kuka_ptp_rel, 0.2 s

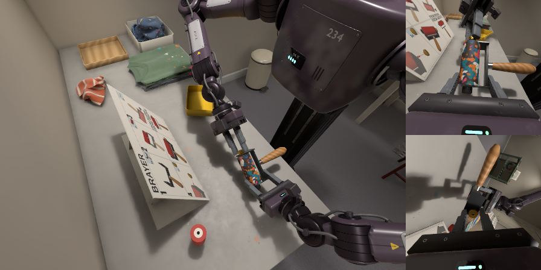R joints 63 57 -97 126 -21 4 115, 331 38 137, 1 87 -50, -47 44 76, 29. L joints 36 80 -77 117 -25 33 -150, 320 135 83, -1 -91 -42, -100 0 1, 65. Torso joints 723. Camera 604 258 669, -30 -50 -81, -87 49 1

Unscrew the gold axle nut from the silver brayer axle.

R: PTP_REL {A1 -0.06, A2 -0.09, A3 0.03, A4 -0.06, A5 0.04, A6 0.08, A7 0.19}
R: GRIP(0.4)
L: GRIP(24.9)
